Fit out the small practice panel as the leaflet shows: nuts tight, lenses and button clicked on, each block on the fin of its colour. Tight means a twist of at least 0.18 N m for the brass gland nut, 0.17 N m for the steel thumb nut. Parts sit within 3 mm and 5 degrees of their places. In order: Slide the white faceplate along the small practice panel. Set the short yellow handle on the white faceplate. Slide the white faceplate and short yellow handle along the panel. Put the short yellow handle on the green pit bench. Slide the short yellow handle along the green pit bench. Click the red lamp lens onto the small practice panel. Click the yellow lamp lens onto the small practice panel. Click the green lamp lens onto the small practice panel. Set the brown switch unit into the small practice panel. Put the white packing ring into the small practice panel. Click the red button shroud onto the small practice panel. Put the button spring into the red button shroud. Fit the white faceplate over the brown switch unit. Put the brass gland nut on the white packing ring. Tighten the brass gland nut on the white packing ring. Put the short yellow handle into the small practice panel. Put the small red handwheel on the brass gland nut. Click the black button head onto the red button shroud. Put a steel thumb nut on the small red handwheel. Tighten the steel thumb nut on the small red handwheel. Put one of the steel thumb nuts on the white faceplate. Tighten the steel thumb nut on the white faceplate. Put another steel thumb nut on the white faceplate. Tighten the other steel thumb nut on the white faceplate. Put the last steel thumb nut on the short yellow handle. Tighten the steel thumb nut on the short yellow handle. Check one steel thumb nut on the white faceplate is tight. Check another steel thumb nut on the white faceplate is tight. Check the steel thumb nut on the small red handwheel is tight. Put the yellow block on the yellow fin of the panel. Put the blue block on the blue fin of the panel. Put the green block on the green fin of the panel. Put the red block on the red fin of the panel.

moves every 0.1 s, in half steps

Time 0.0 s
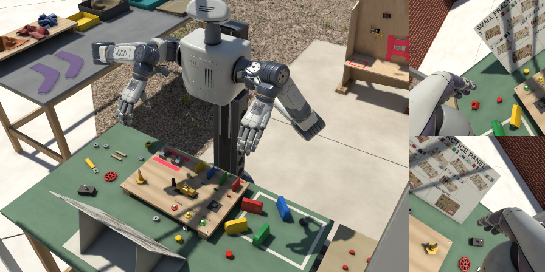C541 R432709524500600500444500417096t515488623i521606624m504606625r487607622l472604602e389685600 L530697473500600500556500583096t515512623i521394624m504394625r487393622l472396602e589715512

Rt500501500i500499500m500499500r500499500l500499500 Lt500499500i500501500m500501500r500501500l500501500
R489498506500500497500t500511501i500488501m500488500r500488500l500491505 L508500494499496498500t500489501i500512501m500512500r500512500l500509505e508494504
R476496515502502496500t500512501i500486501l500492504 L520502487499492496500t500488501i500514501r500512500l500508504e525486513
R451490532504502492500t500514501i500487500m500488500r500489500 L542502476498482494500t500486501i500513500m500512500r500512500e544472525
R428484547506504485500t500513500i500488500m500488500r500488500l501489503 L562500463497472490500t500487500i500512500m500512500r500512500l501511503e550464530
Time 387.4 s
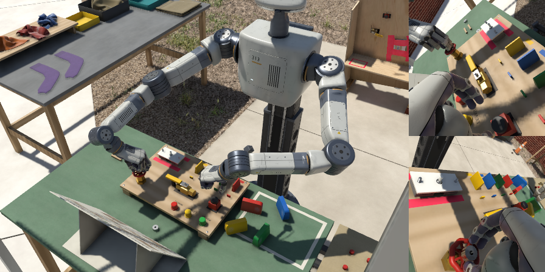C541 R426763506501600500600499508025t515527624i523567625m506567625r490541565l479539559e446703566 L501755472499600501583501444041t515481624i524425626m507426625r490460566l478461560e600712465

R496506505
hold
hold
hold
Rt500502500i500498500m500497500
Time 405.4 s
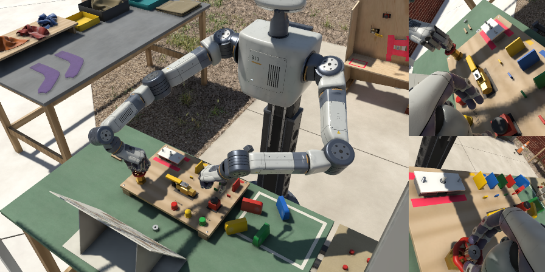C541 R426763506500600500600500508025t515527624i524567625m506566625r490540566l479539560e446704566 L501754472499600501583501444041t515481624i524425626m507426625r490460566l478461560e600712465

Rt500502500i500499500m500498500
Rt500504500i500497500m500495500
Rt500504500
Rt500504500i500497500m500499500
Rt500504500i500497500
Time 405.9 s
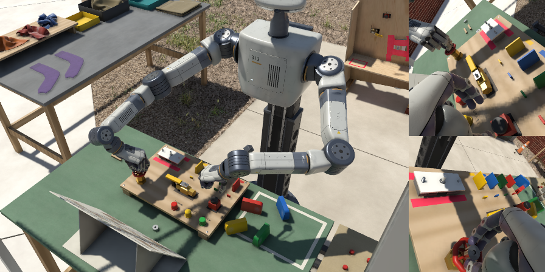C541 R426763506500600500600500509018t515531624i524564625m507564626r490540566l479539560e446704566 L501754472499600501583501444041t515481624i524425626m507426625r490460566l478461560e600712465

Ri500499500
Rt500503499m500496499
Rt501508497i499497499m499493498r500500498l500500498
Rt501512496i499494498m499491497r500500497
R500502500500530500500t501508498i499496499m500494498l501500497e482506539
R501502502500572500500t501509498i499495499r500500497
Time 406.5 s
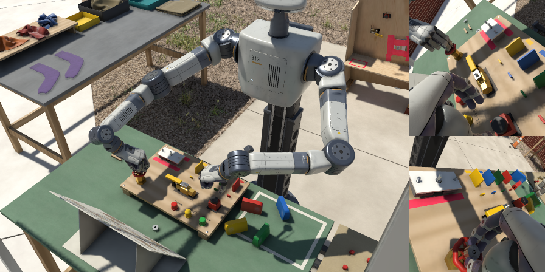C541 R426763506500600500600500496014t515533624i524563625m506561625r490540563l479539557e445704568 L501755472499600501583501444041t515481624i524425626m507426625r490460566l478461560e600712465

R500500503499602498500t501510497m500495498r500500497l501500498
R500500503497612500500t501512496i499494498l500500498e462528639
R500500503497614500500t501514495m500493497r500500497l500500498
R501500502499614498500t501513496i499493498l500500498
R501500502499606498500r500501497l500501498
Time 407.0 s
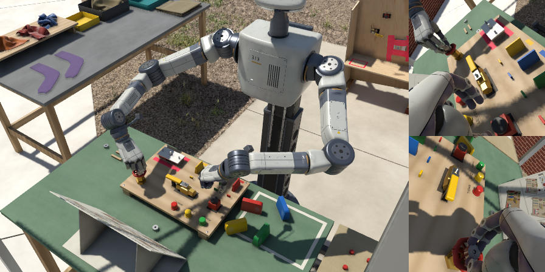C541 R426763507500600501556500417013t515534624i524562625m506562625r490540559l479539554e437709599 L501754472499600501583501444041t515481624i524425626m507426625r490460566l478461560e600712465

R503500500497598500500l500501498e490484580
R503500500498594501500
R503500500498588501500i498494498r500501498l500501498e501500544
R503502500500588500500e512532526
R502500499500590500500e518548511
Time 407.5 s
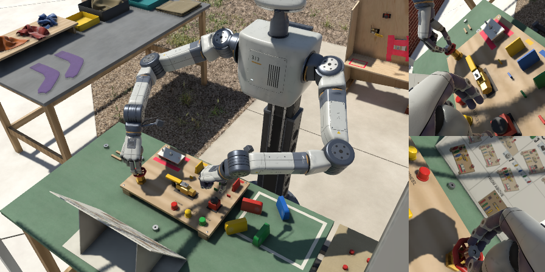C541 R427763507500600500482500402014t514534624i524562625m506562625r490542556l478541551e437709613 L501755472499600501583501444041t515481624i524425626m507426625r490460566l478461560e600712465

R502500499500594500500r499502499l500501500
R502500499500600500500
R500500497500604500500
R500500497501612502500
R500500497501614502500
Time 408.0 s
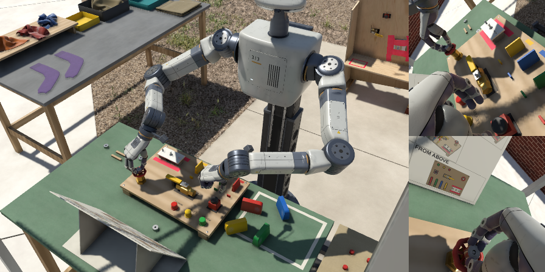C541 R427763507501600499413500451014t514533624i524562625m507562625r490543556l478542551e441720605 L501754472499600501583501444041t515481624i524425626m507426625r490460566l478461560e600712465

R502500499501598502500
R502500499501558502500
R500500500
R500500500503504500500t504513496
Rt504512496m499494497
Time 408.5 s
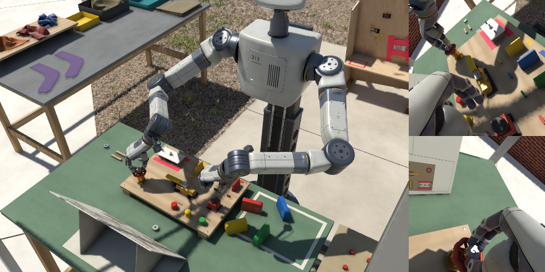C541 R427763507500600500401500484014t515533624i524563625m506562625r490543556l478542551e445725594 L501754472499600500583501444041t515481624i524425626m507426625r490460566l478461560e600712465

Rt502509498i499496499m499495499
Rt501507498m500496499
Rt500503499i500498499m501499499
R500498500t500499500i500501500m501501500
R500496500t500498500i500503500m500503500
R500494500500496500500t500497500i500503500m500504500e494492502
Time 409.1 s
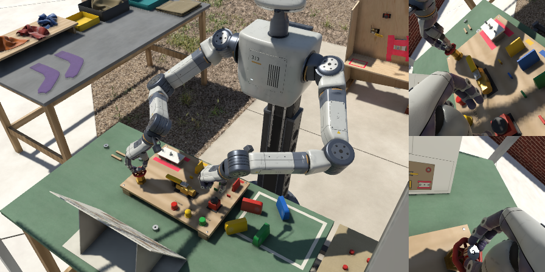C541 R427763507500600500401500484019t515531624i524565625m506564625r490543556l478542551e445725594 L501754472499600501583501444041t515481624i524425626m507426625r490460566l478461560e600712465

R500496500500466500500e484482532
R498498501500424500500i500499500m500501500
R498500504500398500500t500499500i500499500m500501500r500499501l500500501
R498500504499390498500t500498500i500500501r500498504l501498503
R498500501499388498500i500501500r500499503l501497504
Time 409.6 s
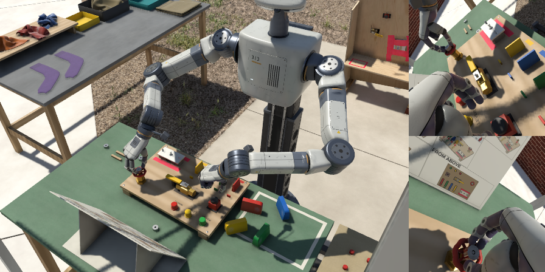C541 R427762507500600501435501424023t515528624i524566625m506567625r490542558l478541553e440718607 L501754472499600501583501444041t515481624i524425626m507426625r490460566l478461560e600712465

R497500500497390500500i500501500r500499506l500499504e477444545
R497498500497396500500l500500502e475436524
R496498501497406500500t500499500l500500502e480446503
R496498501499410498500r500500502
R497500500499412498500r500500502l500500502
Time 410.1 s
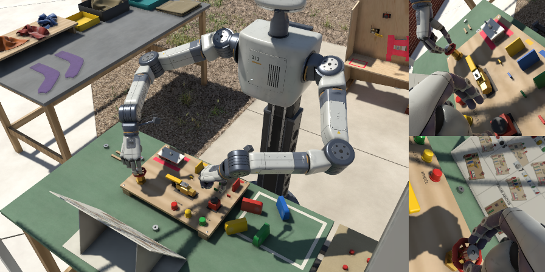C541 R426762507500600501513501401025t515527624i524566625m506567625r490541564l478540557e436707611 L501754472499600501583501444041t515481624i524425626m507426625r490460566l478461560e600712465

R499500498499410498500r500500502
R499500498499406498500l501500502
R496498498500396500500r500499501
R498500497500390500500
R500500497500388500500l500499501
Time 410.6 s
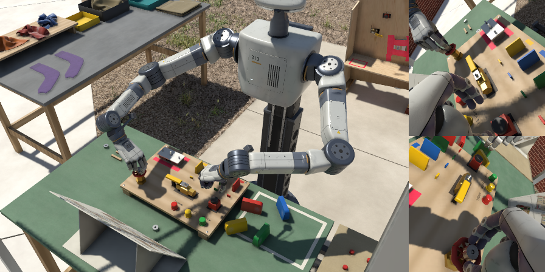C541 R426762507500600499583499445025t515527624i524566625m506567625r490540566l479540559e438709593 L501754472499600500583501444041t515481624i524425626m507426625r490460566l478461560e600712465

R500500497500388500500
R499498498501388502500
R500500500501414502500
R501504502503456500500
R498508504504488502500
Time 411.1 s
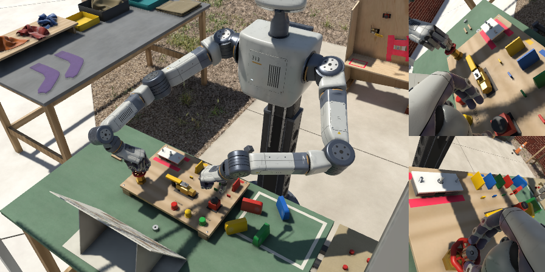C541 R426763506501600499600499508025t515527624i524566625m506567625r490540566l478539560e446704566 L501755472499600501583501444041t515481624i524425626m507426625r490460566l478461560e600712465

hold
hold
hold
hold
Rt500504500i500496500m500495500
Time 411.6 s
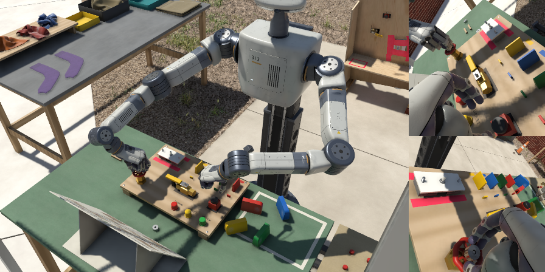C541 R426763506500600500600500508025t515527624i524566625m506567625r490540566l478539560e446704565 L501754472499600501583501444041t515481624i524425626m507426625r490460566l478461560e600712465

R500500500
Ri500496500m500495500
Rt500503500i499500500m500499500
Rt500503501i500501500
hold
Rt500504499i500496499m500496499l501500499
Rt501510496i499493498m500492497r500500497l501500497
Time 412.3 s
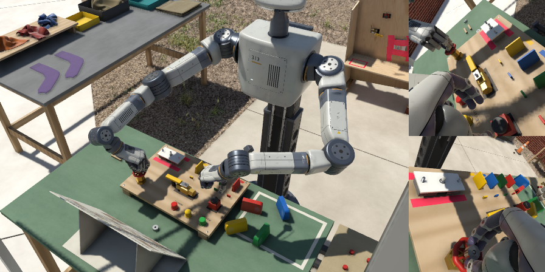C541 R426763506500600500600500508016t515532625i524563625m506563626r490540566l479539559e446704565 L501754472499600501583501444041t515481624i524425626m507426625r490460566l478461560e600712465

R500500500500508500500t501507497m500493498
R500502500498546501500t501509497m499493498r500500497l501500497e470512563
R498502501498586501500t501512496i499494498m499493497r500500497l501501497
R498500504497610500500t501514495i499493498
R500500503499612498500t501516495i498492498m500493497r500500497l500500498
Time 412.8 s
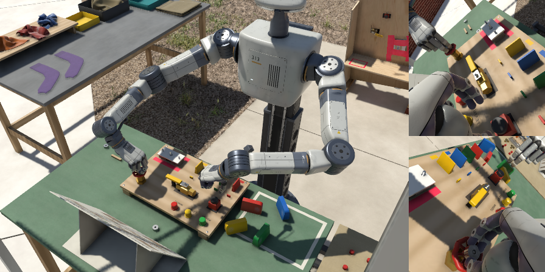C541 R426763507499600500589500454013t515533624i524563625m506561625r490540561l479540555e440708583 L501754472499600501583501444041t515481624i524425626m507426625r490460566l478461560e600712465

R501500502499612498500t502517494i498490497m500492496r500501497l500500498e477510628
R503500500499612498500t502518494m500491496l500500498
R503500500497604500500r500501498l500501498
R503500500497596500500r500501498
R503500500497590500500
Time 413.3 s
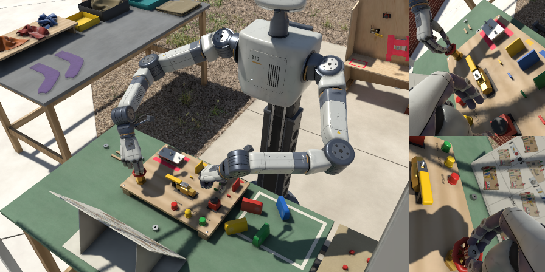C541 R426763507500600500520500402013t513533624i524562625m506561625r490541557l478540552e436708608 L501754472499600501583501444041t515481624i524425626m507426625r490460566l478461560e600712465

R504500499500588500500e505512536
R504500499500588500500t505518493r500501499l500501499e516540521
R503500500500592500500
R501500502498596501500t510518493i499493498m499489495r499502499
R502500499500602500500
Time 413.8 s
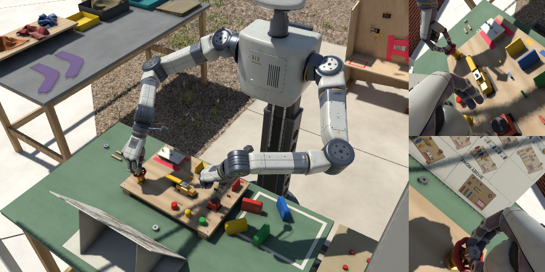C541 R427763507500600499446499416012t509534623i525561625m506562625r490543556l478541551e439714612 L501754472499600501583501444041t515481624i524425626m507426625r490460566l478461560e600712465

R502500499500608500500t512517494m499488495
R500500497501612502500
R499500498501612502500
R499498498503584500500t511517494m500487494
R498500501503544500500
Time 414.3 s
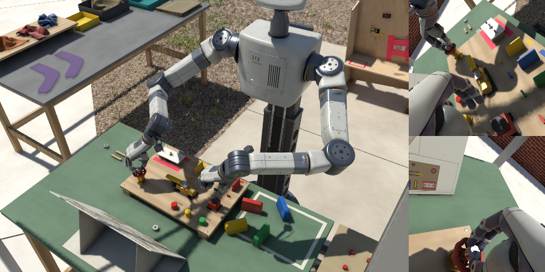C541 R427763507499600500402499482012t509534623i525560625m506562625r490543556l478541551e445724596 L501755472499600501583501444041t515481624i524425626m507426625r490460566l478461560e600712465

Rt514518494i497493497
hold
hold
R502498496t509512496i498494498m499494497
R502496496t502503500i500498500m500499500
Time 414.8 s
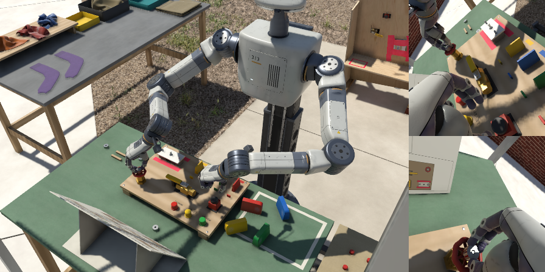C541 R427763507499600500401499484013t510534623i524562625m506560625r490543556l478541551e445724594 L501754472499600501583501444041t515481624i524425626m507426625r490460566l478461560e600712465

R502494496t500499500i501501500m500502500
R502492496499492498500t500497500i500503500m501504500
R502494496499456498500t501497500i500503500m500504500
R500498500500416500500
R498500504500394500500t500499500e470458586
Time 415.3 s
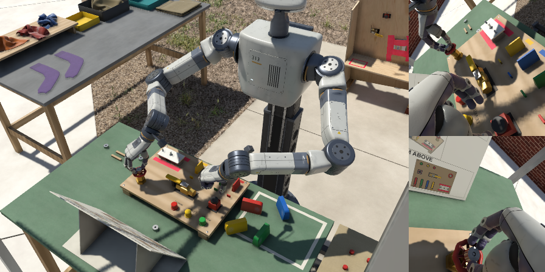C541 R427762507499600500413499450020t510530623i525565625m506565625r490543556l478541551e443722600 L501755472499600501583501444041t515481624i524425626m507426625r490460566l478461560e600712465

R499500506500388500500t502498500i500501500m500501500r500498504l500499504
R498500504500392500500t503498501i499501500m500501500r500499503l500499503
R498500501499400498500t504498501i499501500m500501500r500498507l501498506e482456539
R499500498497426500500r500500504l501500503
R499504498497462500500i500501500r500500504l500500503
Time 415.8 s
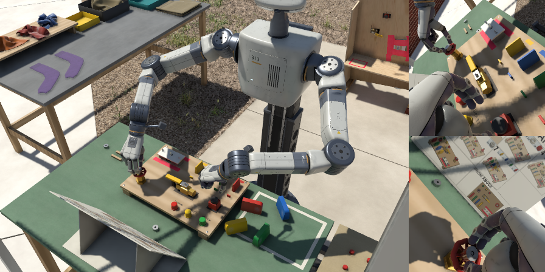C541 R427762507499600500473500404024t514527624i524566625m506566625r490541563l478540557e438712613 L501754472499600501583501444041t515481624i524425626m507426625r490460566l478461560e600712465

R501508502499488498500t501499500r500500502l500500502
Rr500500502
hold
Rr500500501l501500501
Rr500499501
Rt500504500i500495500m500495500r500499501
hold
